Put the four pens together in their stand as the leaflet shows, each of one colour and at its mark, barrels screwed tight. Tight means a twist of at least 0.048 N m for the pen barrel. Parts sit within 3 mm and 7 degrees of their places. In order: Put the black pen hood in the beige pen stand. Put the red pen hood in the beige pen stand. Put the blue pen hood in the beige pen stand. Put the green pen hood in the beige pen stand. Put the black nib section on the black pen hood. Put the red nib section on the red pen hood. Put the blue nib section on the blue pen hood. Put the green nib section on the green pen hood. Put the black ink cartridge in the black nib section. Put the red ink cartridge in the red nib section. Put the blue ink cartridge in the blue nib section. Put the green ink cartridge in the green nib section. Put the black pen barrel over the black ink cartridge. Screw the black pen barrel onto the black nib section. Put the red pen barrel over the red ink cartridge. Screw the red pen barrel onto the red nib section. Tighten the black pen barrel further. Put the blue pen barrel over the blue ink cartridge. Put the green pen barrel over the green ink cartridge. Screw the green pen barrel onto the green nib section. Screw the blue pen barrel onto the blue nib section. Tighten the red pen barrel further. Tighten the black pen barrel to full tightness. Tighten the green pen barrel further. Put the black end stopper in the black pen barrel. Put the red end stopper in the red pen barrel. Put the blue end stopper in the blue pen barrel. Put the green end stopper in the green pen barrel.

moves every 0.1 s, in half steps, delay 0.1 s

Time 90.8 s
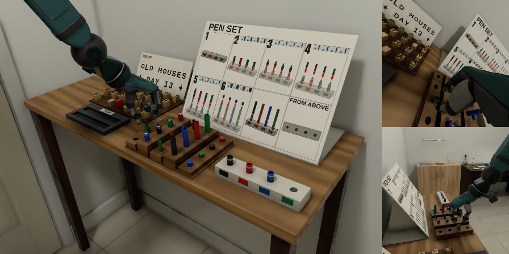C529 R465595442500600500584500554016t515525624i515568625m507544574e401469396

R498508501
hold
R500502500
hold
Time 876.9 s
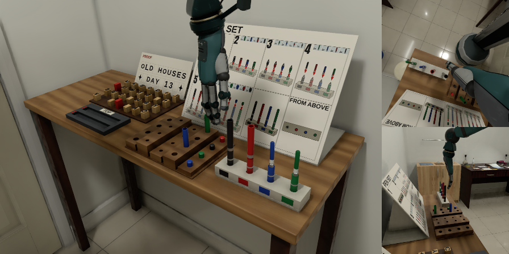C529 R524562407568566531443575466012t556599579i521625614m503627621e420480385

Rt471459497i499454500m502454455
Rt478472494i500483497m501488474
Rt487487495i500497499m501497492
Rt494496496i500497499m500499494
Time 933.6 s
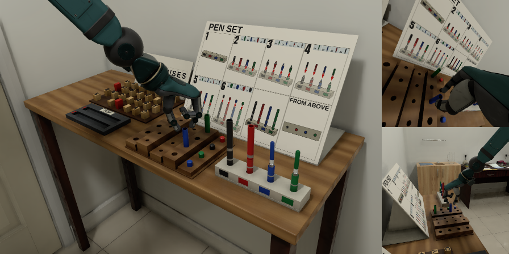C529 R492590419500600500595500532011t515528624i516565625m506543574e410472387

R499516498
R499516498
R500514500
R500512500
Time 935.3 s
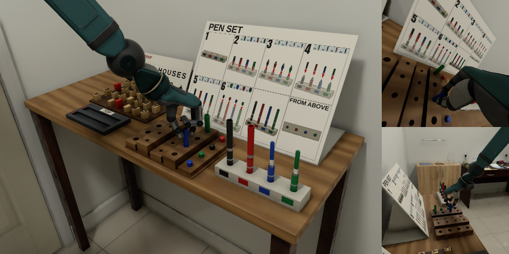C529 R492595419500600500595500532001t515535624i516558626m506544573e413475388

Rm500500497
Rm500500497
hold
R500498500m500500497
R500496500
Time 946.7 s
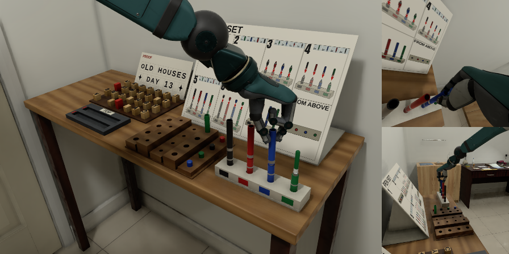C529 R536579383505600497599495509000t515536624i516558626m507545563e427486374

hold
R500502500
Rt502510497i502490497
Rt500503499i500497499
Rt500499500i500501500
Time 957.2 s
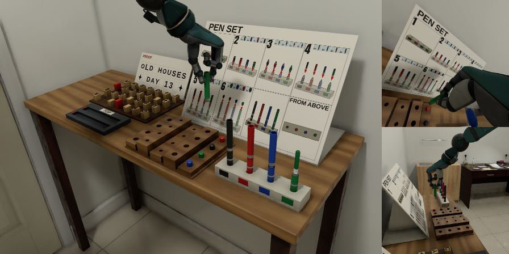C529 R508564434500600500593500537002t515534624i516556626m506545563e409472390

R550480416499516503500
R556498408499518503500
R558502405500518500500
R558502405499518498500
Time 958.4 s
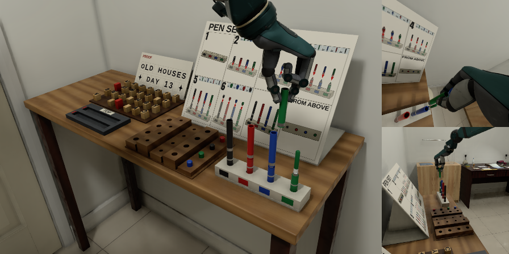C529 R541558382499600500600501504002t515534624i516556626m506545563e427486374

R519528471
R510530484499502498500
R503524492
R499516498
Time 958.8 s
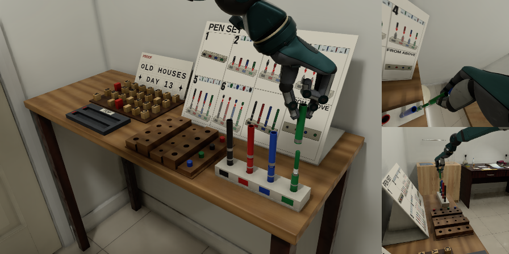C529 R546563375500600500600500501002t515534624i516556626m506545563e431491371

R497508499
R500504500
hold
hold
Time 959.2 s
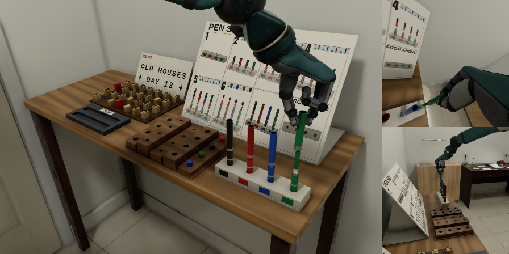C529 R546566375500600500600500501002t515534624i516556626m506545563e431491371

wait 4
R498502501499500498500
R496504502498498496500
R496504502499498494500
R496504502498496492500
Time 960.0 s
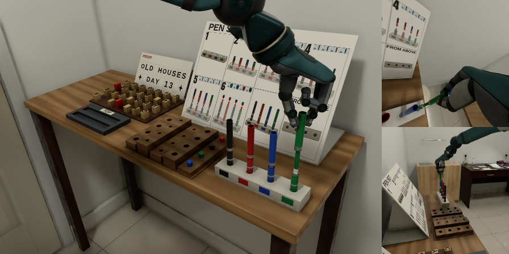C529 R546566375501600499600499501002t515534624i516556626m506545563e431491371

R498504501
R498504501498498496500
R498506501
R500506500
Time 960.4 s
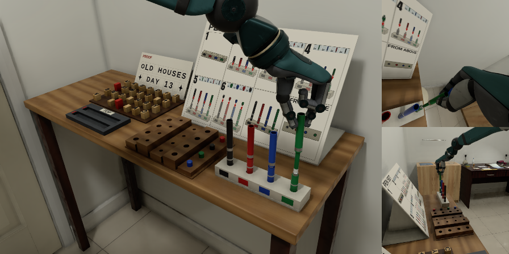C529 R546567375505600498600495503002t515534624i516556626m506545563e430489371

R500506500
R500506500
R500508500
R500508500
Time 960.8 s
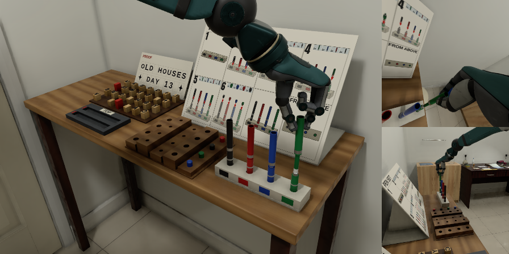C529 R546568375506600498600494503002t515534624i516556626m506545563e430489371

R500510500
R500512500
R498512501
R500512500
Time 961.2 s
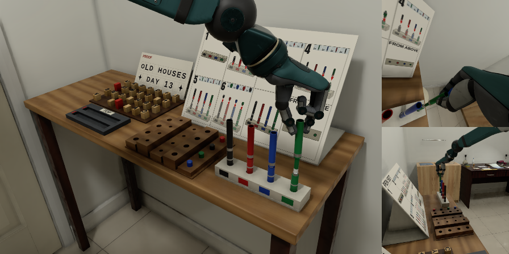C529 R546570375506600498600494503002t515534624i516556626m506545563e431490371

R499512498
R499514498
R498512501
R498512501
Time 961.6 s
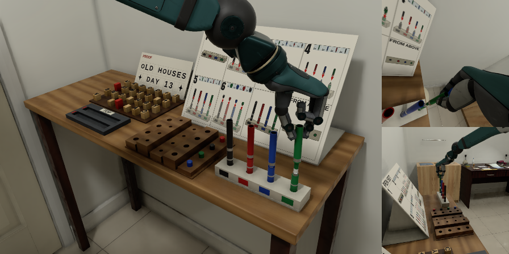C529 R545573375506600498600494503002t515534624i516556626m506545563e431491371

R500512500
R500512500
R500510500
R499510498
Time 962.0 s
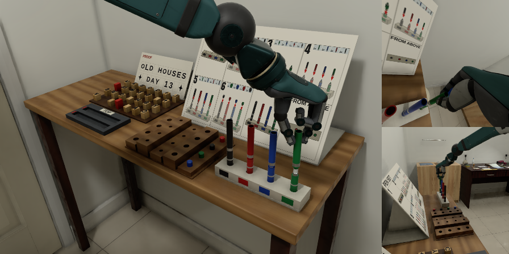C529 R545576375506600498600494503002t515534624i516556626m506545563e432492371

R499508498
R500508500
R501506502
R501506502
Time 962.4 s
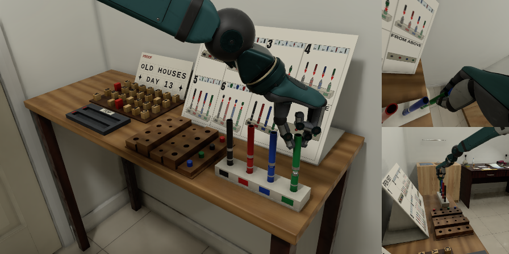C529 R545578375506600498600494503002t515534624i516556626m506545563e432492371

R500506500
hold
R500504500
R500504500
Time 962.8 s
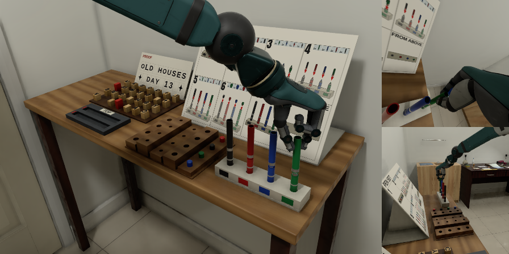C529 R545579375506600498600494503002t515534624i516556626m506545563e432493371

R500506500
R500506500
R500506500
R500504500
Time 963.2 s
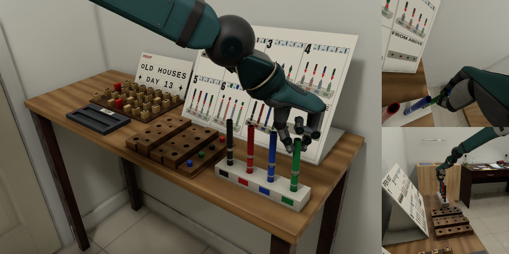C529 R545580375506600498600494503002t515534624i516556626m506545563e433493371

R500504500
R500506500
R500500500
hold
hold
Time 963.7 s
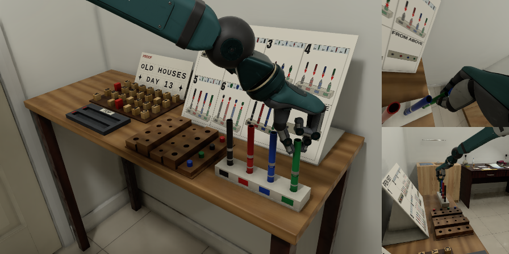C529 R545580375506600498600494503002t515534624i516556626m506545563e433493371

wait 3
R500498500
R500496500
R500494500
R500492500
hold
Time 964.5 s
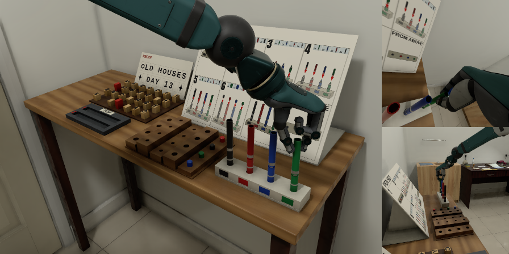C529 R545579375506600498600494503002t515534624i516556626m506545563e433493371

hold
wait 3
R500502500
R500504500
R502506499
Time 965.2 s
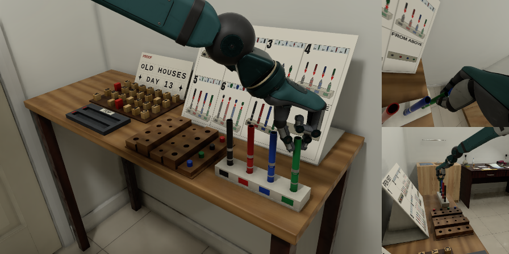C529 R545579375506600498600494503002t515534624i516556626m506545563e433493371

hold
R500502500
Rt502510497i502490497
Rt501504499i501497499
Rt500499500i500501500
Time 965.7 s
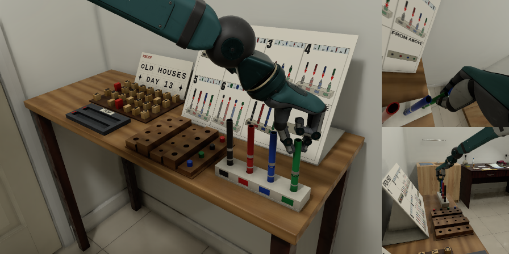C529 R546580375506600498600494503002t515534624i516556626m506545563e433493371

Rt499497500i499503500
Rt500495500i499504500
Rt500490500i499511499m500499505
Rt500494500i499509499m500499504
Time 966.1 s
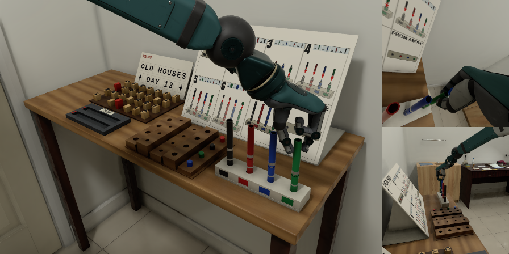C529 R546580375506600498600494503008t515530624i516560626m506545563e433493371

Rt500498500m500499507
Ri500501500m500500504
Rm500501504
Rm500500502
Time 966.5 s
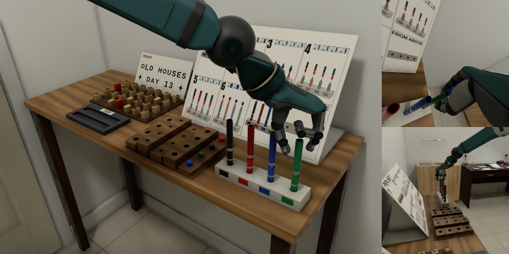C529 R546580375506600498600494503015t515526624i515568625m506544570e433493371

Rm500500502
Rt500499500i500501500m500500502
R500496500m500500502
R500490500m500500502
R500484500
R500480500
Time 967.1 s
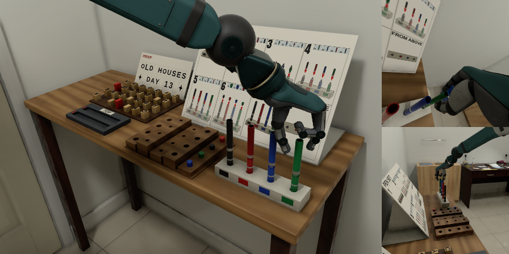C529 R546579375506600498600494503016t515525624i515569625m507544573e433493371

R500476500i500499500
R499474498
R499476498
R502478499
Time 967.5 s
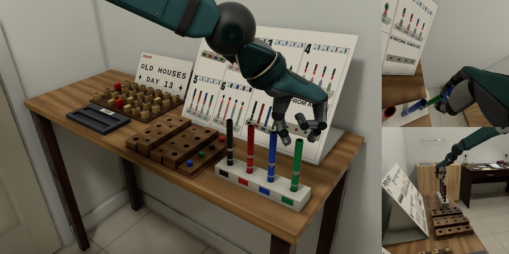C529 R545574375506600498600494503016t515525624i515568625m507544574e431491371

R500484500
R498490501
hold
R500498500
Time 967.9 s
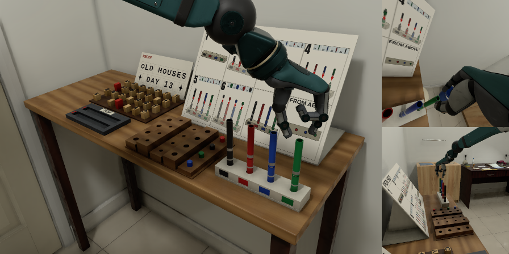C529 R545571375506600498600494503016t515525624i515568625m507544574e430490371

hold
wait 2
Rt504502500i500503500m500500501
Rt527513498i500523500m499502517
Rt546534486i502547492m497527545
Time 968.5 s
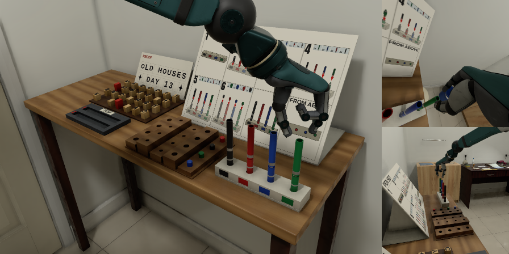C529 R545571375506600498600494503016t518526625i515570626m507544575e430490371

Rt546551469i508562477m495578544
Rt521559457i509547476m499599514
Rt495548462i509526481m501580481
Rt487528479i505511490
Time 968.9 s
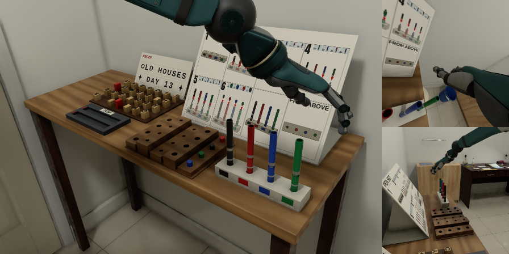C529 R545571375506600498600494503034t571584589i523636605m503631620e430490371

Rt494509493i503503497m501511490
Rt496497506i502494506m500483512
Rt492489514i502483515m500425520
Rt482483516i502478517m501394484
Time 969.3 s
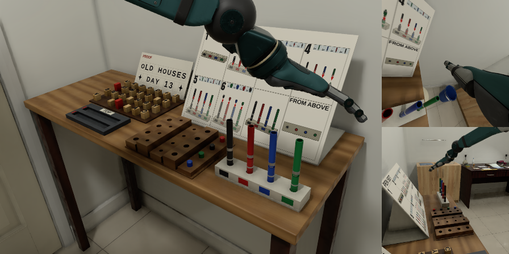C529 R545571375506600498600494503024t559599580i528637603m504639614e430490371

Rt476481515i501477514m501416447
Rt482490504i500485508m501464447
Rt491495501i500491504
Rt497498498m500499493
